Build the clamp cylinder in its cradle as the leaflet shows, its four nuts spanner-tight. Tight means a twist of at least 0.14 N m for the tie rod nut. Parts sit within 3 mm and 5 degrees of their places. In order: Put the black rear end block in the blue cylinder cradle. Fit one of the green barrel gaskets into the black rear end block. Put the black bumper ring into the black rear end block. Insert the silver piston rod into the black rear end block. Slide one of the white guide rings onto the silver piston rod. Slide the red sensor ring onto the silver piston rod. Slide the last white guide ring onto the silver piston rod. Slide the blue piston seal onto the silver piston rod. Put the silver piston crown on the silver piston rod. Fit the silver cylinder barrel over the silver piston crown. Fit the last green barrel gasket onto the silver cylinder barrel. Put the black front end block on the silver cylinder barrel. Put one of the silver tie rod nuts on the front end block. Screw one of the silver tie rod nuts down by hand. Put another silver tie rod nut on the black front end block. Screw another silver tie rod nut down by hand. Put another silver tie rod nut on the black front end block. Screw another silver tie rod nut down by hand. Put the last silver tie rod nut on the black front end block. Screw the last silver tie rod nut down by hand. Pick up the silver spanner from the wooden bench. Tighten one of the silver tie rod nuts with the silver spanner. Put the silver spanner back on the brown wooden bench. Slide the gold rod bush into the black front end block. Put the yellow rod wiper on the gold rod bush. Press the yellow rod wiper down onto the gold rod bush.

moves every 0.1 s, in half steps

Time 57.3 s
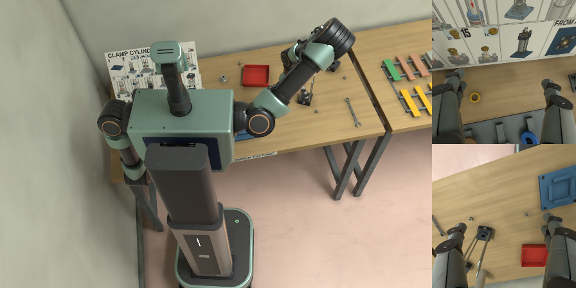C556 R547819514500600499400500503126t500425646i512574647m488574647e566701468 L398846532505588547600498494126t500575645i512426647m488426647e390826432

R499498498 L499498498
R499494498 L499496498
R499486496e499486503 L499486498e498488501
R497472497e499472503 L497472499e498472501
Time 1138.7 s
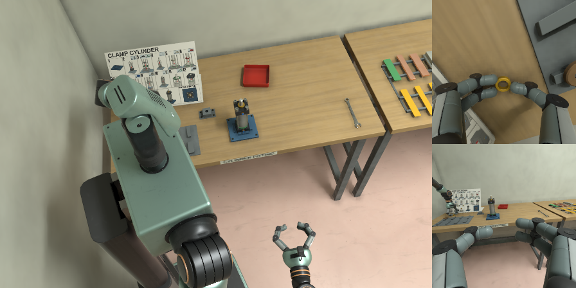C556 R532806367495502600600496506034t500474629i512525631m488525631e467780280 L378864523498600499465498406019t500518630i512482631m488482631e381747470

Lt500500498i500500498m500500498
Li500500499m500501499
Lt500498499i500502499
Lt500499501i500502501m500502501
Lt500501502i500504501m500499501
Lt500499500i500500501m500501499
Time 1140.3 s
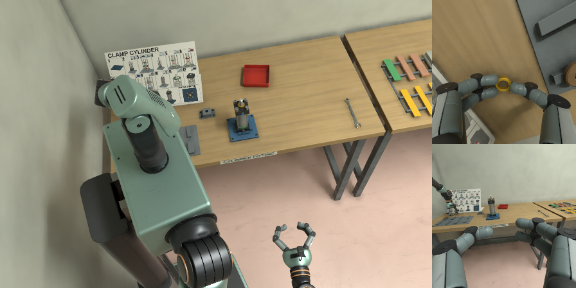C556 R532806367495502600600496506034t500474629i512525631m488525631e467780280 L378864523498600499465498406017t500518629i512484630m488483631e381747470

L499496498
L500492500
L500486500
L501480497
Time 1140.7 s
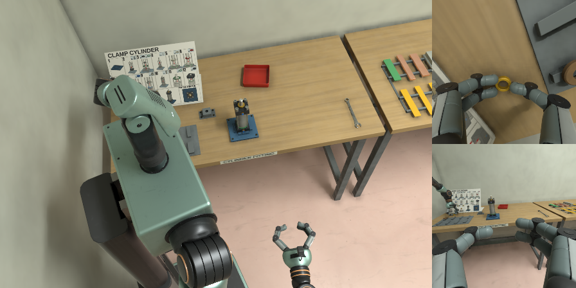C556 R532806367495502600600496506034t500474629i512525631m488525631e467780280 L378863523498600499465498406017t500517629i512484631m488483631e380746470

L499478498
L501480497
L499484498
L499486498
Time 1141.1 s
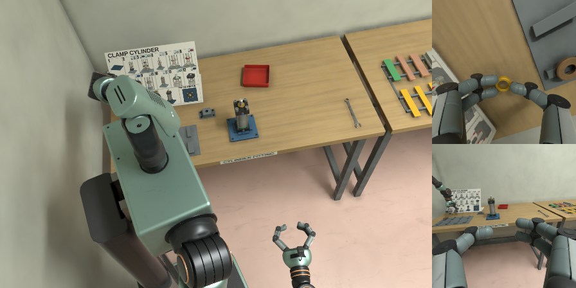C556 R532806367495502600600496506034t500474629i512525631m488525631e467780280 L378859523498600499465498406017t500517629i512484631m488483631e377741472

L499490498
hold
hold
hold
L508496499
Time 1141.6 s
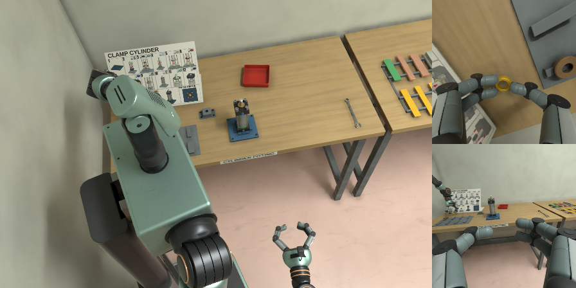C556 R532806367495502600600496506034t500474629i512525631m488525631e467780280 L378858523498600499465498406017t500517629i512484631m488483631e377739472

L518492502
L527490505
L534488507
L543484508
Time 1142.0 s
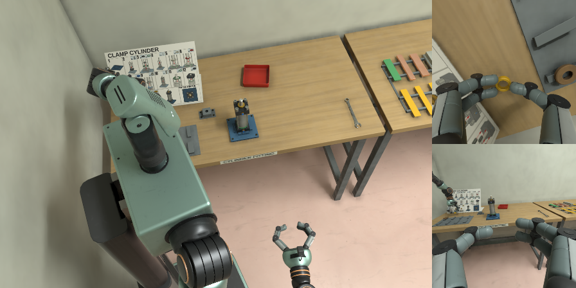C556 R532806367495502600600496506034t500474629i512525631m488525631e467780280 L382857524498600499465498406017t500517629i512484631m488483631e378738474

L550480510
L561476511
L569474514
L572476511
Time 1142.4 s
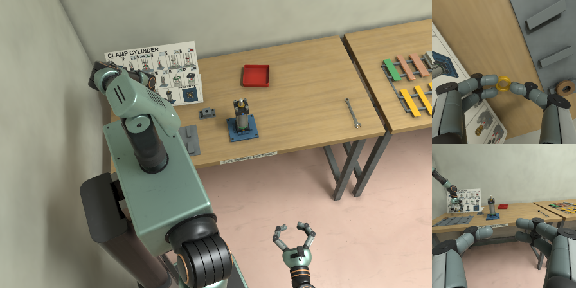C556 R532806367495502600600496506034t500474629i512525631m488525631e467780280 L394853526498600499465498406017t500517629i512484631m488483631e380735478

L577476507
L577474507
L575472508
L574472506
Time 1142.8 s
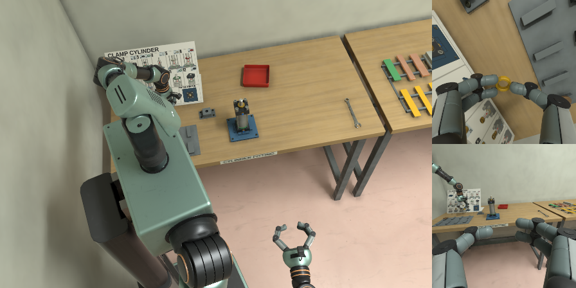C556 R532807367495502600600496506034t500474629i512525631m488525631e467780280 L411848529498600499465498406017t500517629i512484631m488483631e384734481

L575470503
L579468502
L578466500
L575464495
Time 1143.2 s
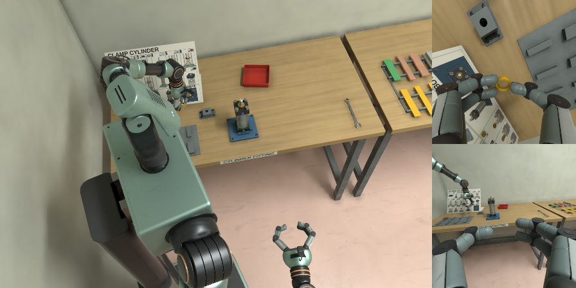C556 R532807367495502600600496506034t500474629i512525631m488525631e467780280 L428842530498600499465498406017t500517629i512484631m488483631e388735483

L569462493
L569460491
L567458491
L566456488
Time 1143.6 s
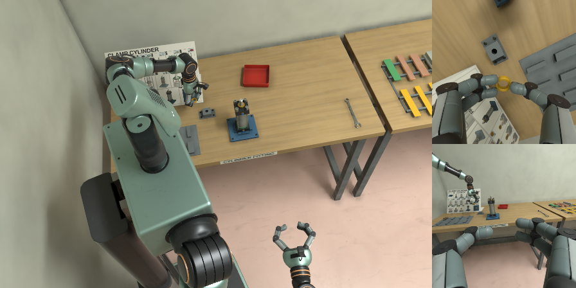C556 R532807367495502600600496506034t500474629i512525631m488525631e467780280 L443834528498600499465498406017t500517629i512484631m488483631e391736484

L562454483
L560452479
L560448477
L560446477
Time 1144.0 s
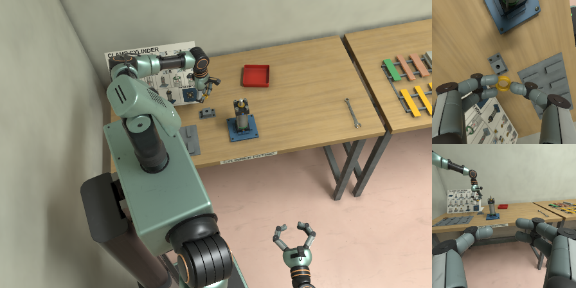C556 R532807367495502600600496506034t500474629i512525631m488525631e467780280 L454825525498600499465498406017t500517629i512484631m488483631e395737485

L562442478t500497498m500503498
L562442478
L562446476
L561450474
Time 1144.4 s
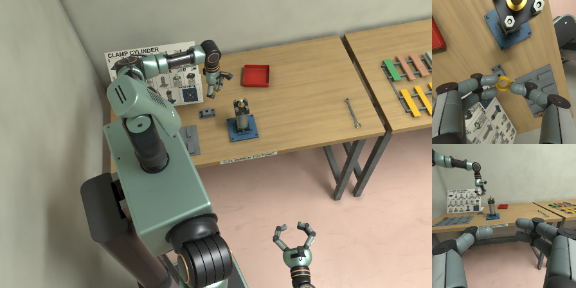C556 R532807367495502600600496506034t500474629i512525631m488525631e467780280 L469813520498600499465498406017t500517629i512483631m488483631e400741485

L562456472
L562470470
L558482467
L549492466
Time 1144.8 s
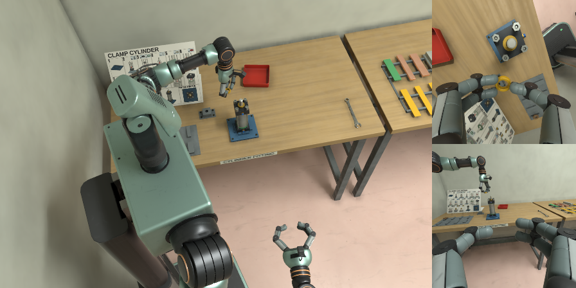C556 R532807367495502600600496505034t500474629i512525631m488525631e467780280 L482806515498600499465498406017t500517629i512483631m488483631e411752482

L543498466
L538502470
L536502475
L531506479
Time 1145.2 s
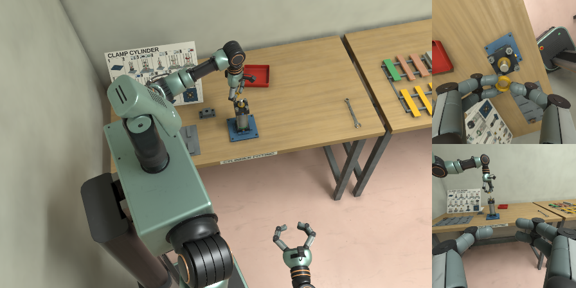C556 R532807367495502600600496506034t500474629i512525631m488525631e467780280 L491806509498600499465498406017t500517629i512483631m488483631e421761476

L522510484
L509514490
L503512497502500499500
L497508499
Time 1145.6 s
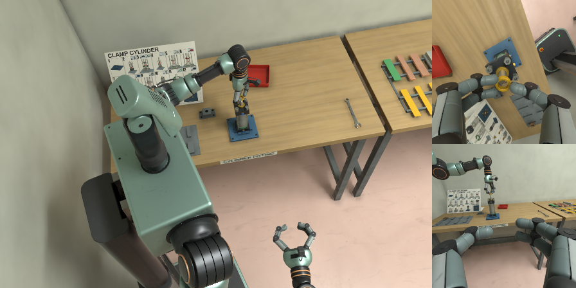C556 R532807367495502600600496506034t500474629i512525631m488525631e467780280 L494809507498600499465498406017t500517629i512483631m488483631e424764473

hold
hold
hold
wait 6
L497496499
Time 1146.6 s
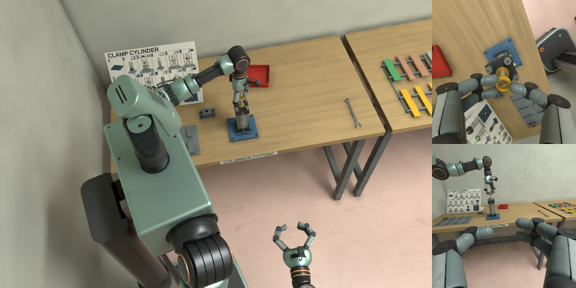C556 R532807367495502600600496506034t500474629i512525631m488525631e467780280 L494810507498600499465499406017t500517629i512483631m488483631e424764473

hold
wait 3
L497500499
L498500501499500498500
L500500500
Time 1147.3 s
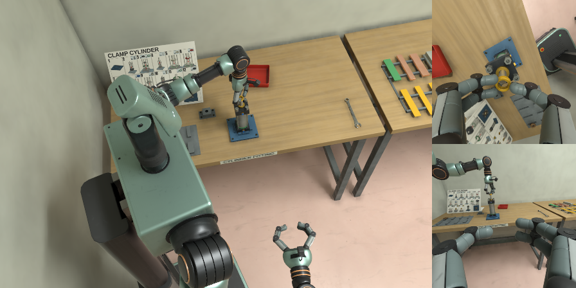C556 R532807367495502600600496506034t500474629i512525631m488525631e467780280 L494810507498600499465499406017t500517629i512483631m488483631e424764473

L499502498
L499502498
L497504499
L499504498
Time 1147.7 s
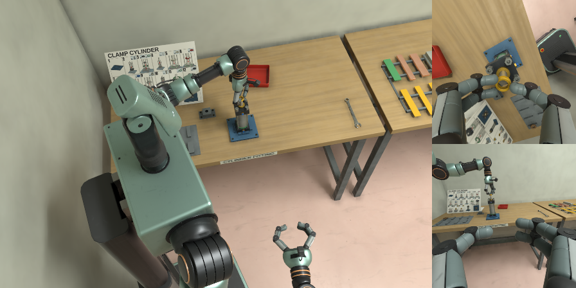C556 R532807367495502600600496506034t500474629i512525631m488525631e467780280 L494811507499600499465499406017t500517629i512483631m488483631e424764473

L499504498
L499504498
L497504497
L497504497
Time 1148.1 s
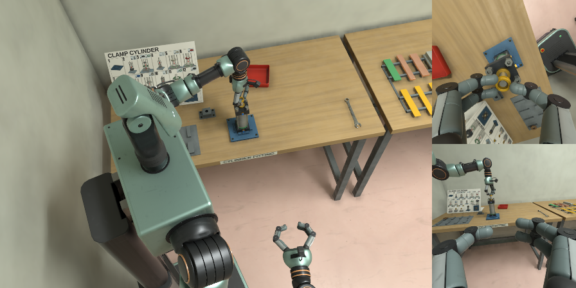C556 R532807367495502600600496506034t500474629i512525631m488525631e467780280 L494812507499600499465499406017t500517629i512483631m488483631e424764473

L499504498
L499506498
L497506499
L497506499502500499500
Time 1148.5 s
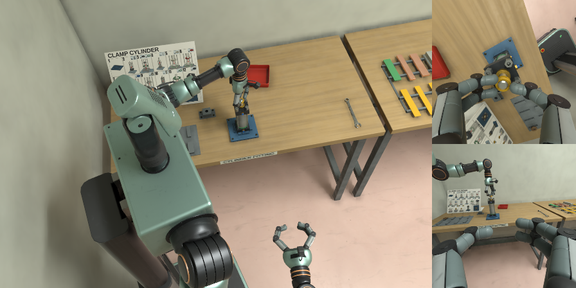C556 R532807367495502600600496506034t500474629i512525631m488525631e467780280 L494814507499600499465499406017t500517629i512483631m488483631e424765472

L497508499
L497508497
L497508497
L499506498
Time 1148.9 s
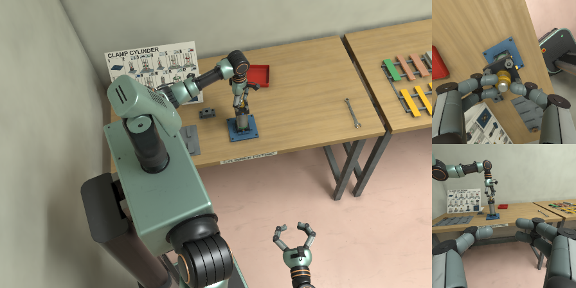C556 R532807367495502600600496506034t500474629i512525631m488525631e467780280 L494816507499600500465499406017t500517629i512483631m488483631e424766471

L499506498
L499506498
L499504496
L499504496
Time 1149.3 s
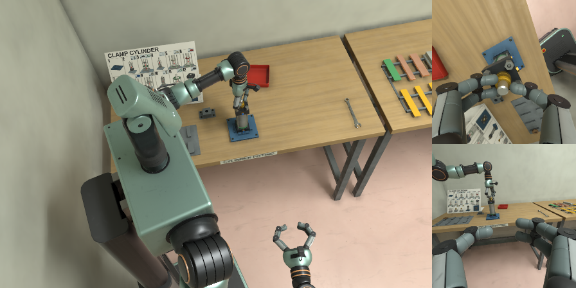C556 R532807367495502600600496506034t500474629i512525631m488525631e467780280 L494817507499600500465499406017t500517629i512483631m488483631e424766471

L499502498
L497502499
hold
L497500499
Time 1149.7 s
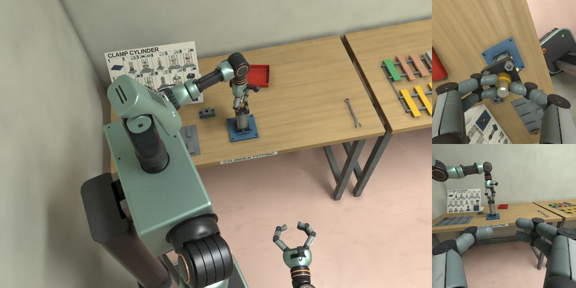C556 R532807367495502600600496506034t500474629i512525631m488525631e467780280 L494818507499600500465499406017t500517629i512483631m488483631e424766470

hold
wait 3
Lt500499499i500501500m500502499
Lt500501500i500501500m500501500
Lt500502500i500498500m500498500
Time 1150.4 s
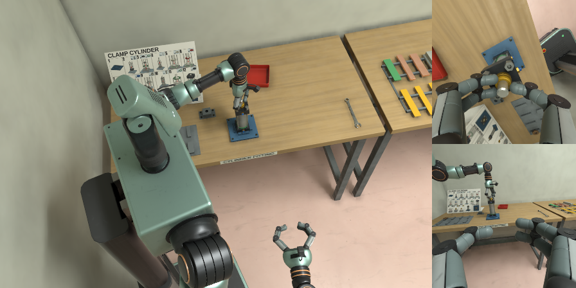C556 R532807367495502600600496506034t500474629i512525631m488525631e467780280 L494818507499600500465499406017t500518629i512483631m488483631e424766470

Lt500503500i500497500m500497500
hold
Li500498500
Lt500501501
hold
Lt500504501i500496500m500497500
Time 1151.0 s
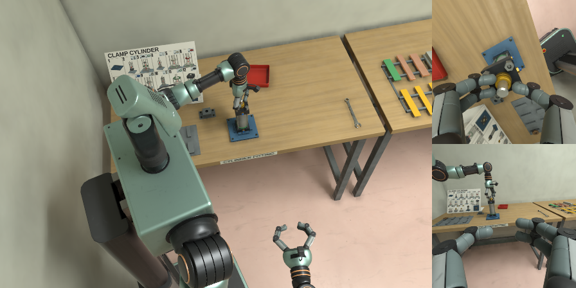C556 R532807367495502600600496506034t500474629i512525631m488525631e467780280 L494818507499600500465499406024t500521629i512480631m488480631e424766470

hold
Li500497500
Lt500501500
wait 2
L499496498t500501500i500499500m500499500
L499492498
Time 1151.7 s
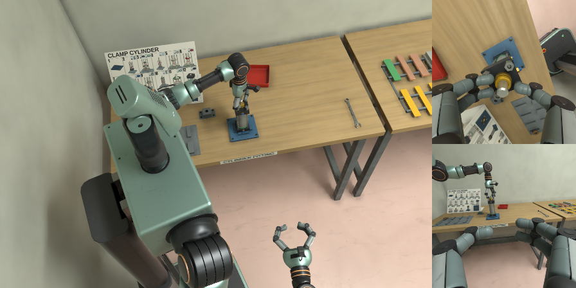C556 R532807367495502600600496506034t500474629i512525631m488525631e467780280 L494818507499600500465499406030t500524630i512477631m488477631e424766470

L497486499t500503500i500497500m500497500
L497480499
L497474499t500504500i500496500m500496500
L499470498
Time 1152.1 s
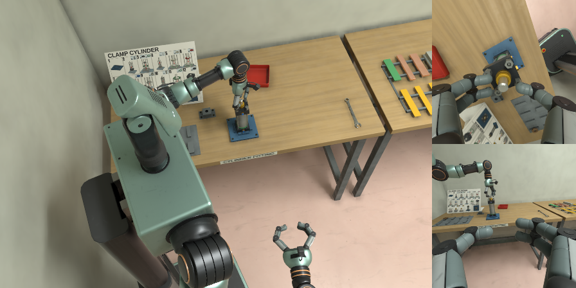C556 R532807367495502600600496506034t500474629i512525631m488525631e467780280 L494815507499600500465500406036t500527629i512474631m488474631e424765472

L499466496
L499462496
L497464497
L497470499
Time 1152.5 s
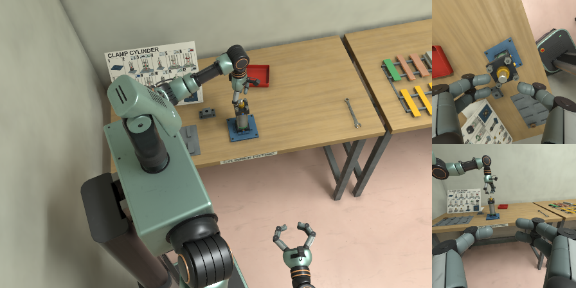C556 R532807367495502600600496506034t500474629i512525631m488525631e467780280 L494808507499600500465500406040t500529629i512472631m488472631e423763474

L497476499
L499484498
L499490498
hold
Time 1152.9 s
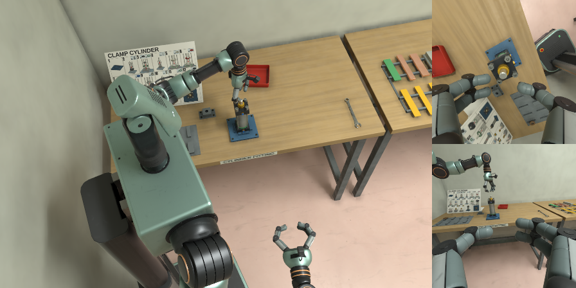C556 R532807367495502600600496506034t500474629i512525631m488525631e467780280 L494805507499600500465499406040t500529629i512472631m488472631e423762475

L497496499
hold
hold
L497500499t500494500i500506500m500505500
L497504499
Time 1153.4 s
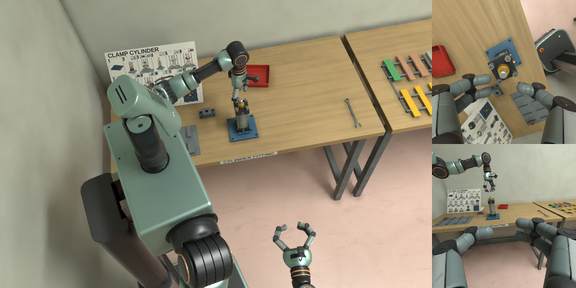C556 R532807367495502600600496506034t500474629i512525631m488525631e467780280 L494804507499600500465499406038t500528629i512473631m488473631e423762475

L497506499t500494500m500505500
L497508499i500504500m500505500
L497510499
L497512497t500499500i500503500m500503500
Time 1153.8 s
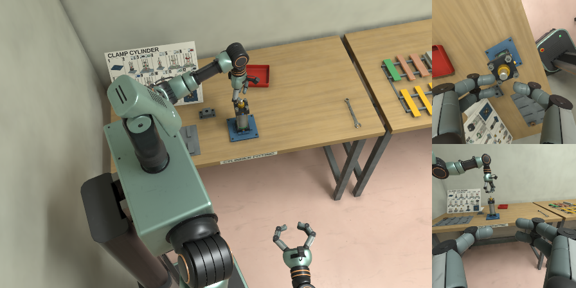C556 R532807367495502600600496506034t500474629i512525631m488525631e467780280 L494807507499600500465499406026t500522630i512479631m488479631e423762475

L499512496t500498500m500502500
L499510498t500500499i500502499m500502499
L500510500t500501500i500501500m500501500
L500510500t500500499i500502499m500501499
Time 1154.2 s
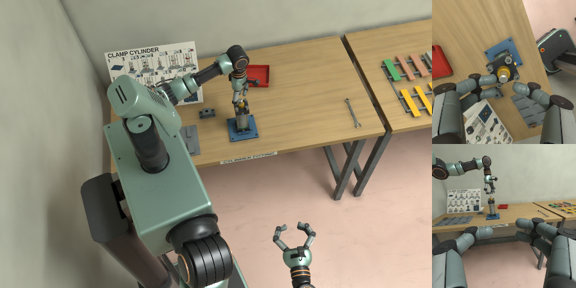C556 R532807367495502600600496506034t500474629i512525631m488525631e467780280 L494810507499600500465499406024t500522629i512481631m488481630e423763474

L499508498t500497500i500501500m500501500
L499508498t500497499i500502499m500502499
L499510498t500495498i500504498m500504498
L499510498t500499500i500501500m500501500
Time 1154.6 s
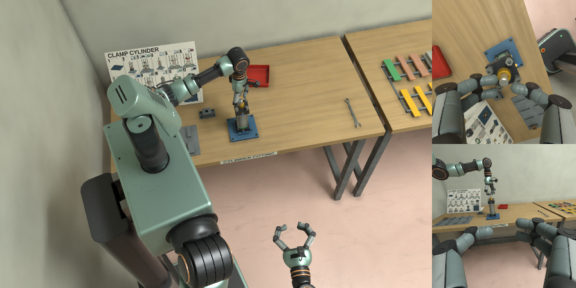C556 R532807367495502600600496506034t500474629i512525631m488525631e467780280 L494812507499600500465499406017t500518628i512484629m488484629e424764473

L497510499t500498500i500502500m500502500
L497510499t500501501i500500501m500499501
L497510499t500499501m500500501
L497510499t500499500i500501500m500501500
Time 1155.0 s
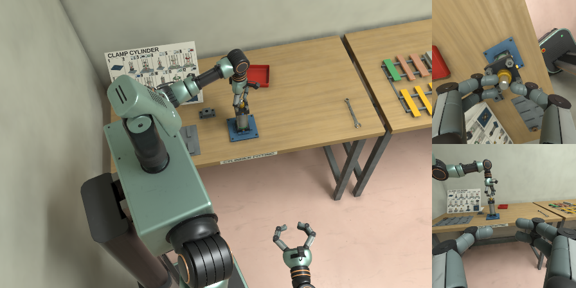C556 R532807367495502600600496506034t500474629i512525631m488525631e467780280 L494815507499600500465499406017t500518629i512484630m488484630e424765472

L497510499t500499501i500500501m500501501
L497508499t500498500i500502500m500501500
L499504496t500499500i500500501
L499502496
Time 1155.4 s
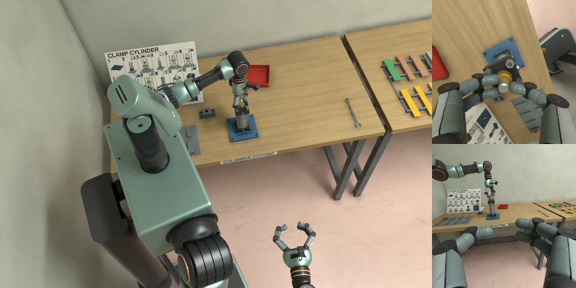C556 R532807367495502600600496506034t500474629i512525631m488525631e467780280 L494817507499600500465499406015t500516629i512485631m488484630e424766471

Li500499500
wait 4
Li500501500
L499496496t500497499i500503499m500502499
Lt500499500i500501500m500501500
L499498498t500497499i500503499m500503499
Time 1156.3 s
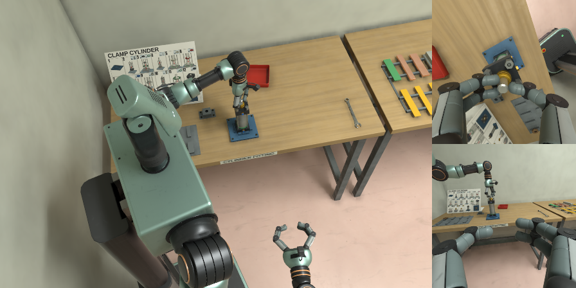C556 R532807367495502600600496506034t500474629i512525631m488525631e467780280 L494817507499600500465499406012t500515629i512486630m488486630e424766471

L499498498t500495497i500504498m500505498
L499498496t500493497i500505498m500505498
L499498496t500501501i500499501m500499501
Lt500503502m500498502
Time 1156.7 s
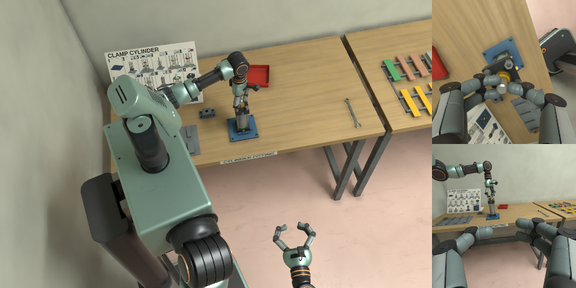C556 R532807367495502600600496506034t500474629i512525631m488525631e467780280 L494817507499600500465499406008t500512628i512487630m488488629e424766471

L499500498t500503502
Lt500502502i500499501
L499502498t500500501
hold
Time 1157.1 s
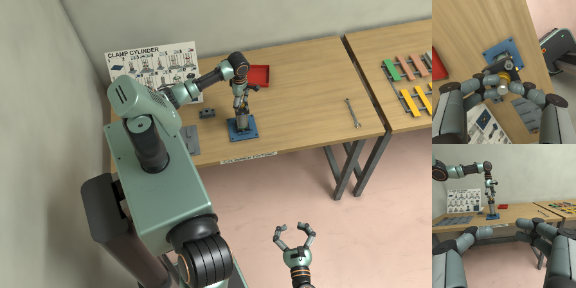C556 R532807367495502600600496506034t500474629i512525631m488525631e467780280 L494817507499600500465499406012t500515630i512486631m488486631e424766471

L497500499
L497500497i500501500
L497500497t500500499
L499500498
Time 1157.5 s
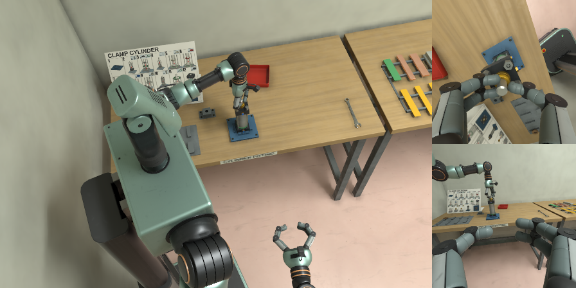C556 R532807367495502600600496506034t500474629i512525631m488525631e467780280 L494818507499600500465499406011t500515630i512487631m488486631e424766471

L500500500
L500500500
hold
L497502499i500499500
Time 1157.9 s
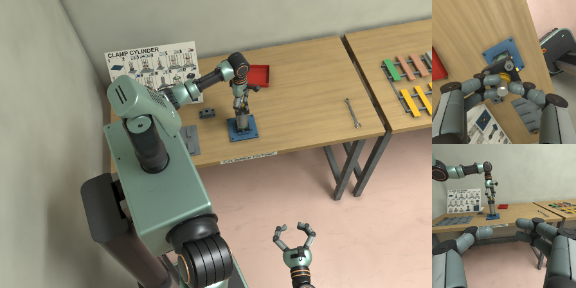C556 R532807367495502600600496506034t500474629i512525631m488525631e467780280 L494818507499600500465499406011t500515629i512487631m488486631e424766470

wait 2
L497502499i500499500
L497502499
L497502499
L497504499i500499500
Lt500500501
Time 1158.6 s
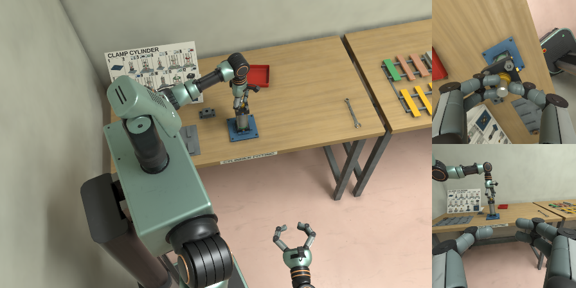C556 R532807366495502600600496506034t500474629i512525631m488525631e467780280 L494818507499600500465500406011t500515629i512487630m488486630e424766470

L497504499
hold
L497506499
Lm500500501
Li500499501
Lt500500502
L498504501
L500502500
L500500500t500503502i500497501m500498501
L498498501t500504502i500496501m500497501
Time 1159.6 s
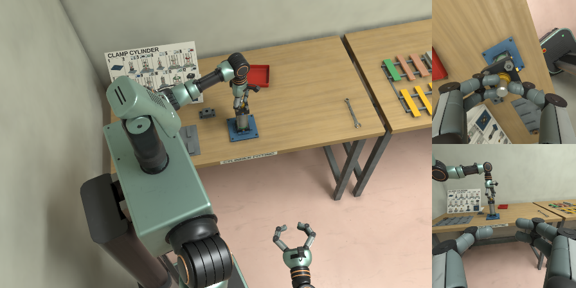C556 R532807366495502600600496506034t500474629i512525631m488525631e467780280 L494818507499600500465499406011t500514630i512486631m488486631e425767470

L498496501t500508501i500493500m500493500
Lt500509501i500496500
Lt500508500m500496499
Lt500502500m500499500
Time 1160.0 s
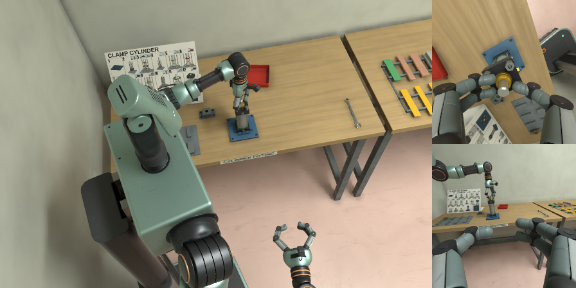C556 R532807367495502600600496506034t500474629i512525631m488525631e467780280 L494818507499600500465499406025t500523630i512480631m488480631e424766471

Lt500498499
hold
hold
hold
hold
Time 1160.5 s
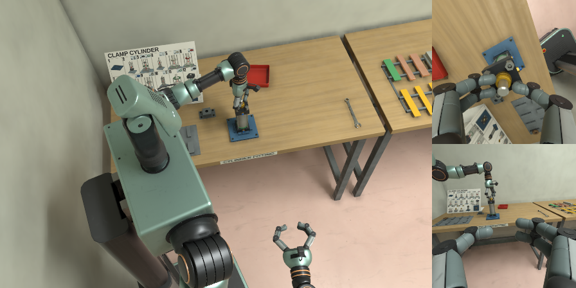C556 R532807367495502600600496506034t500474629i512525631m488525631e467780280 L494818507499600500465499406023t500521629i512480631m488480631e424766471

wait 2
L497500497
hold
L497500499
L500500500
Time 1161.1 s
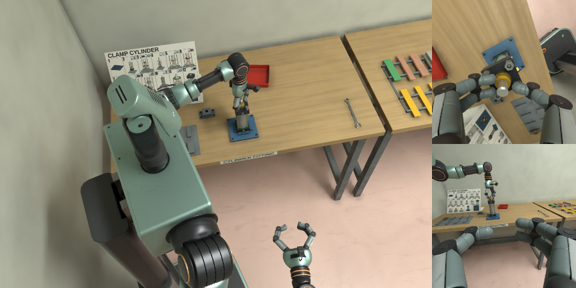C556 R532807367495502600600496506034t500474629i512525631m488525631e467780280 L494818507499600500465499406023t500521629i512480631m488480631e424766470

hold
L499500498
hold
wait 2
Lt500495500i500505500m500505500
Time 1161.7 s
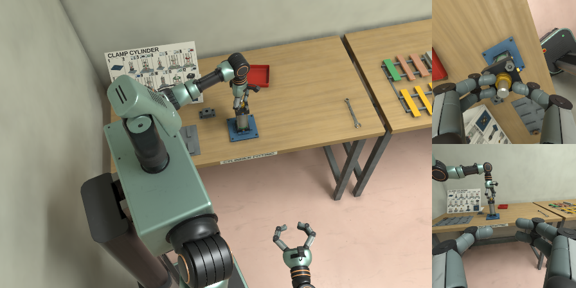C556 R532807367495502600600496506034t500474629i512525631m488525631e467780280 L494819507499600500465499406023t500521629i512480631m488480631e424767470

hold
Li500505500m500505500
Lt500499500i500501500m500501500
Lt500500499i500502499m500502499
Lt500498498i500504498m500503498
hold
Lt500496498i500504498m500504498
hold
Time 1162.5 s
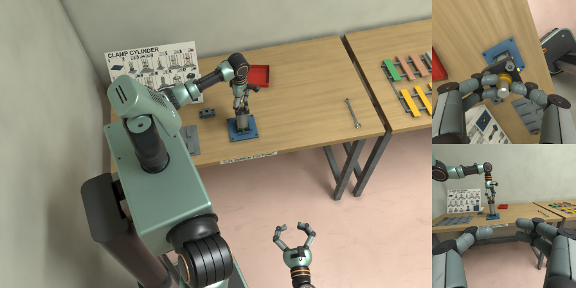C556 R532807367495502600600496506034t500474629i512525631m488525631e467780280 L494819507499600500465499406017t500518629i512484631m488484631e424767470

hold
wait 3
L499498496
L499496496
hold
